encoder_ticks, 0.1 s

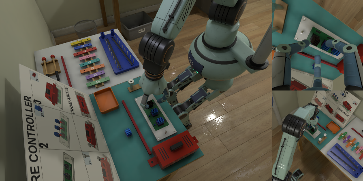R joints -29 22 102 -7 47 -62, 407 235 871, 0 0 -100, -9 100 0, 46, tips 0 -31 147, 26 15 146, -27 16 147. Torso joints 185. Camera 573 555 1420, -19 -56 -81, -94 33 -1
1716,2294,3211,1969,2584,1343,46,0,-31,147,26,15,146,-27,16,147,185

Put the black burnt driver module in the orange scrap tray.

1717,2301,3214,1968,2574,1344,46,0,-31,147,27,16,146,-27,16,147,184
